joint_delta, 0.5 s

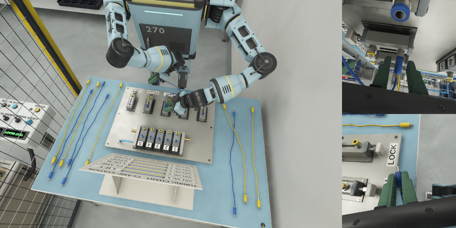R joints 101 -13 -122 111 89 -106 23, 239 -66 63, 19 -68 -71, -96 -27 0, 11. L joints 86 44 -94 105 108 -42 -57, 408 59 75, -12 -71 -70, 98 -17 0, 28. Torso joints 471. Base. Camera 945 153 911, -51 -7 -86, -15 99 1

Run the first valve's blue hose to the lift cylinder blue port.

R516510523518516491502489 L528532520529517463513500 B500500500
